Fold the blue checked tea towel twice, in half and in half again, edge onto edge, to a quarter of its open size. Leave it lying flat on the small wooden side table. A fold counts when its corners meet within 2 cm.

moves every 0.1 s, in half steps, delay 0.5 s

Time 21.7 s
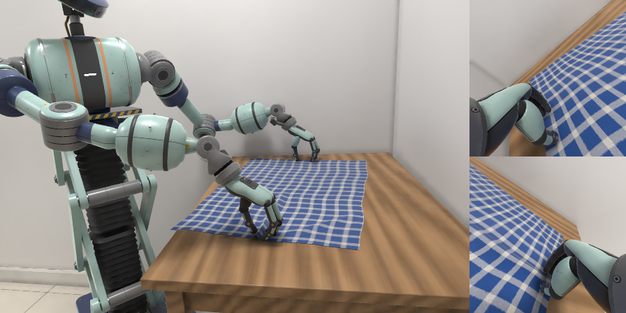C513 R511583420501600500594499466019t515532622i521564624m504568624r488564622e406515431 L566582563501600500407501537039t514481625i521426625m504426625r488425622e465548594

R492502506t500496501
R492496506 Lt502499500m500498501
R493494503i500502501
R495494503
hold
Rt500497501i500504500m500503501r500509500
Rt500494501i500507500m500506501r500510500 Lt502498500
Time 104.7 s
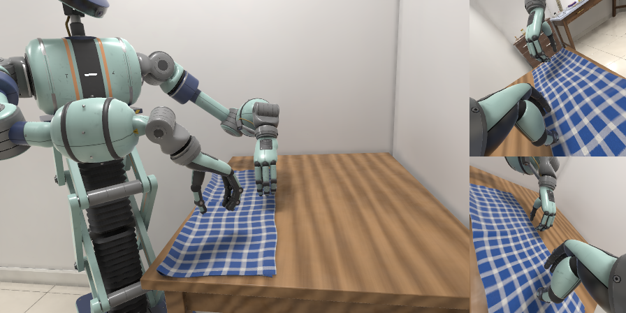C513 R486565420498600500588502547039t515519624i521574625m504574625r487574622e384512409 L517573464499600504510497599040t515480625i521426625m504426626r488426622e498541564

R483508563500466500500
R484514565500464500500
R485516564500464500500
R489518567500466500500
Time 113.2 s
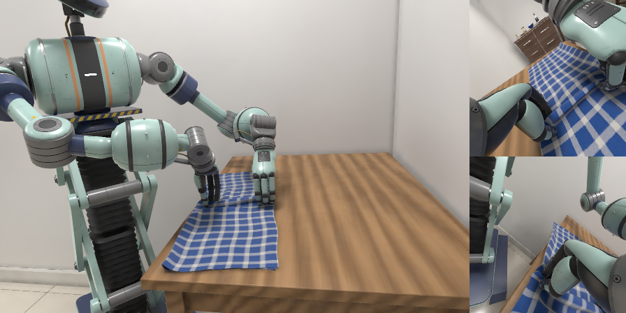C513 R476582469501600500510500600000t516533624i521547625m504547625r487547622e399522427 L516582466501600502508498600022t515471625i521433625m504434625r488436622e495543567

L501508513t499494499i500507499m500505500r500506500
Lt500493500i500507500m500501500r500506500
L501506506t500499500i500506500r500506500
L501506506i500508499m500499500r500505500
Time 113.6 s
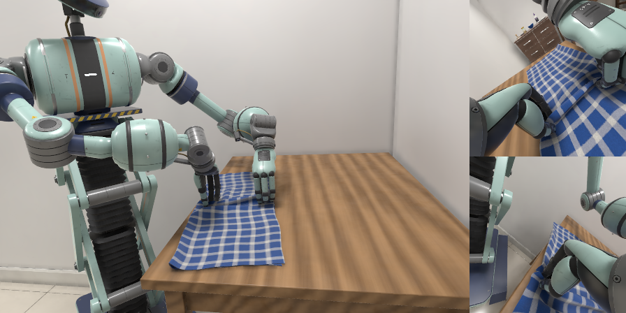C513 R476582469501600500510500600000t516533624i521547625m504547625r487547622e399522427 L516582468501600502508498600012t516466625i521438626m504439625r488442622e495543569

Lt500485495i500509497m500504499r500500499
Lt502470488i499516493m500508497
Lt504458479i498523488m500512495r500498500
Lt504459478i498524488
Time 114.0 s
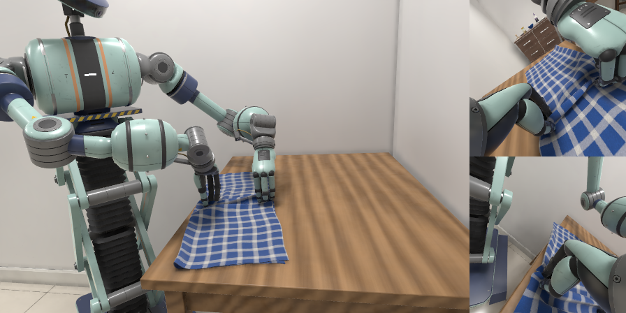C513 R475582469501600500510500600000t516533624i521547625m504547625r487547622e399522427 L516582469501600502508498600007t516464626i521444627m504441626r488449622e495542570

hold
Lm501509496r500501500
hold
Li498526487
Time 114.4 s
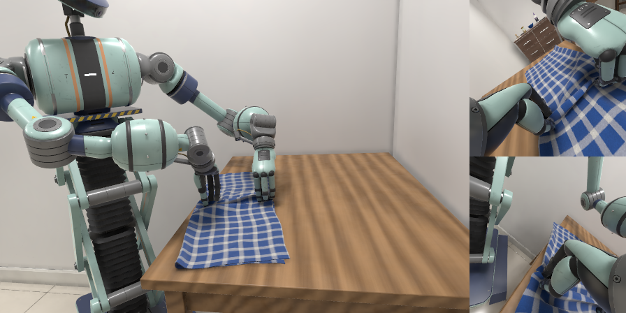C513 R476582469501600500510500600000t516533624i521547625m504547625r487547622e399522427 L516582469501600503508497600001t516461625i521446626m504444624r488451621e495542570

Lt505460477r500501500
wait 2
Lt503468483i498520491m501505497r500496500
Lt500493495i499501497m500492500r499485501
Lt499517500i500484500m500482501r499475501
Lt499524500i499481500m500484501r500475500
Lt499527500i500478499m500481501r501486499
Lt499513500i500481499m500485501
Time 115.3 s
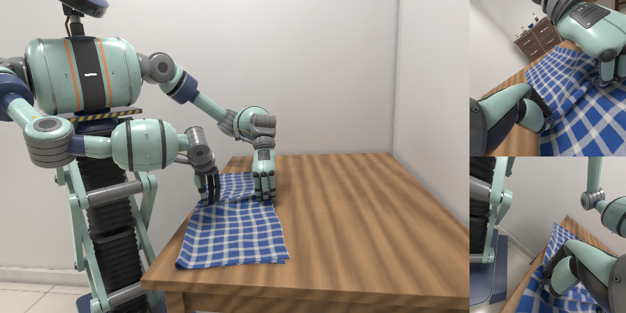C513 R476582469501600500510500600000t516533624i521547625m504547625r487547622e399522427 L516582469501600503508497600000t516459625i521445626m504446624r487452622e495542570

Li500485499m500488501
Li500491499m500492501
L499504503
L499504498t500494500i500501501m500497501
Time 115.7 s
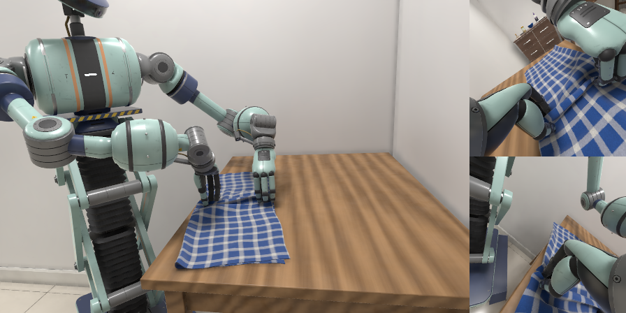C513 R476582469501600500510500600000t516533624i521547625m504547625r487547622e399522427 L516582469501600503508497600022t516471624i521436625m504432624r487429623e495542570

L498504496t501482497i500510501m500503500
L498504496t502470493i500518500m500507500
L499506498t503469489i500521497m500509499r500501500
L499506498t501484495i500515498m500508500r500504500
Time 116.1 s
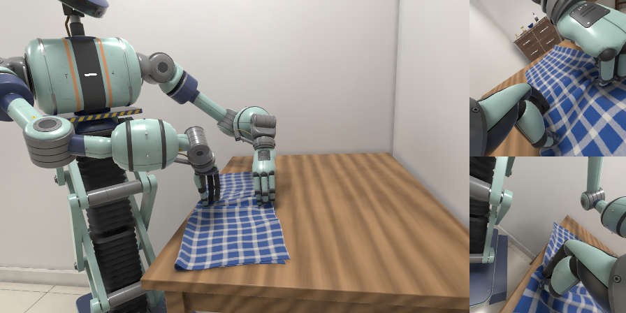C513 R476582469501600500510500600000t516533624i521547625m504547625r487547622e399522427 L516582469501600503508497600049t515483624i521418624m504421624r488424622e495542570

L499506498t500500501i500506499r500507500
L499504498t498509505i500500501r500507500
L499504498t498510505i500498501r500506500
L498506496t499509504m500499502r500504500
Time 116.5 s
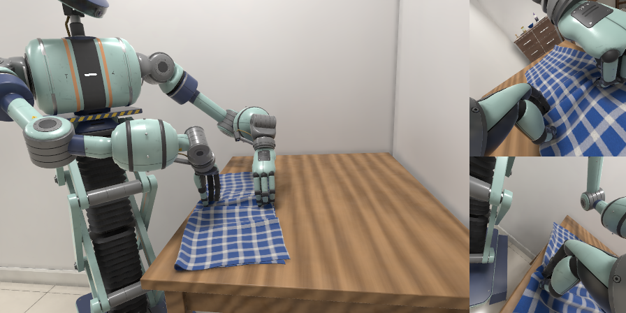C513 R476582469501600500510500600000t516533624i521547625m504547625r487547622e399522427 L516582468501600503508497600028t516467622i521423625m504424624r488424622e495542569

L498506496t499507503i500496502r500503500
L498506496r500502500
L500506496t500503501r500502500
L500506496t500502501m499498501r500502500
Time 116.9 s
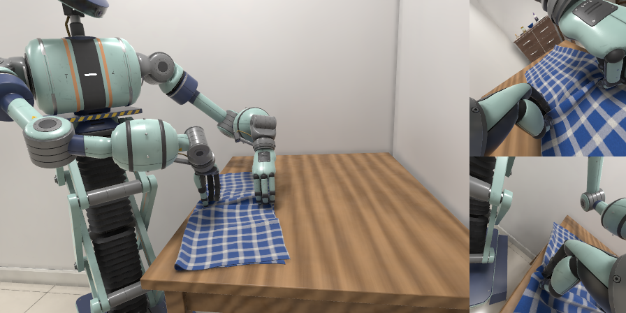C513 R476582469501600500510500600000t516533624i521547625m504547625r487547622e399522427 L516583467501600503508497600006t517455619i521435623m505433623r488430622e495543568

L498506496
L498506496
L499506498t500501500r500501500
Lm500499501
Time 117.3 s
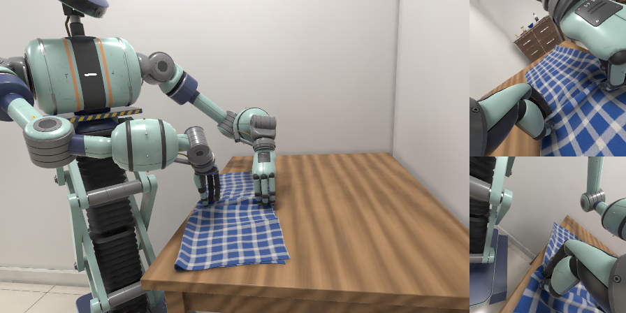C513 R476582469501600500510500600000t516533624i521547625m504547625r487547622e399522427 L516583465501600503508497600014t515464623i521436624m505434624r488435622e495543566

hold
hold
Li500490501m500490501r500490500
Li500487501m500488501
